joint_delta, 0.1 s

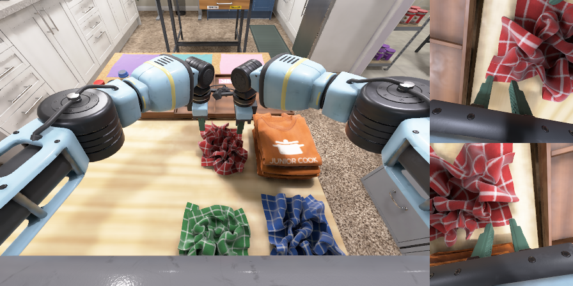R joints 115 9 -104 54 95 -76 -46, 635 -90 797, 0 0 -100, 100 1 0, 30. L joints 111 -2 -98 37 91 -79 -51, 651 46 797, 0 0 -100, -100 -1 0, 30. Torso joints 379. Base. Head 0 53. Camera 199 0 1273, 61 0 -80, 0 -100 0

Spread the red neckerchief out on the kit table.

R497499500496498502498500 L497495500490499502495500
